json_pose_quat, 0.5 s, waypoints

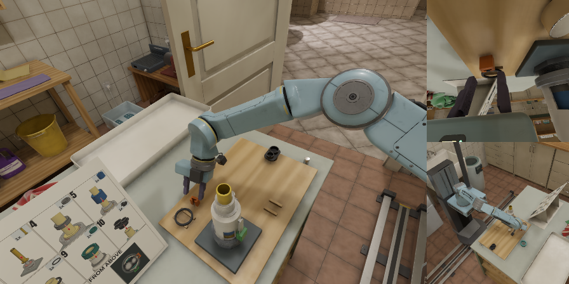R 705 71 62, -9 44 -89, -98 -21 -1, 38. Camera 411 306 603, 50 -54 -68, -79 -61 -9
{"arm": {"position": [0.705, 0.071, 0.062], "rotation": [0.148, -0.757, 0.611, 0.179], "gripper": 0.038}}

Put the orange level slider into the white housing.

{"arm": {"position": [0.709, 0.073, 0.035], "rotation": [0.145, -0.756, 0.612, 0.180]}}
